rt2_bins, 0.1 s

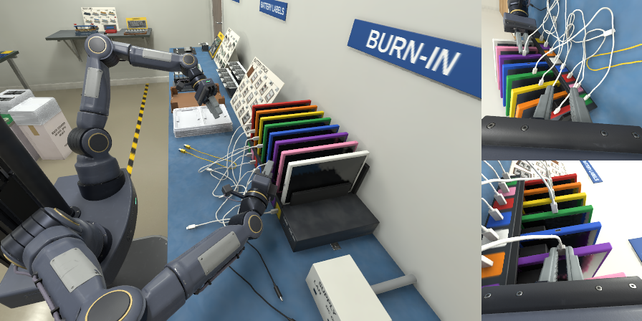R 656 -96 144, 57 81 8, 0 -10 99, 11. L 539 188 199, 36 -70 -62, -28 55 -79, 24. Base. Camera 432 -585 607, 20 74 -64, 97 -24 1

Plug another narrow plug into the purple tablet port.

0 128 128 128 122 128 128 255 128 128 128 128 128 128 200 128 128 128
